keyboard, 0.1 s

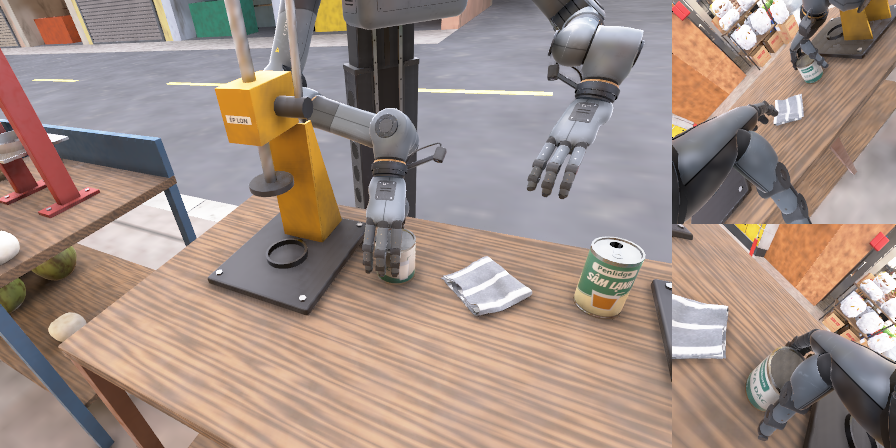R 66 446 572, 0 100 -1, -30 -1 -95, 96, tips 16 -13 121, 29 106 123, 6 107 125, -18 107 121. L 386 358 651, 4 100 6, 69 -7 72, 96, tips 17 36 107, 32 -130 106, 6 -131 108, -20 -131 104. Camera 502, -6 55 83, 100 10 0

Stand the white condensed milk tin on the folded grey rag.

-
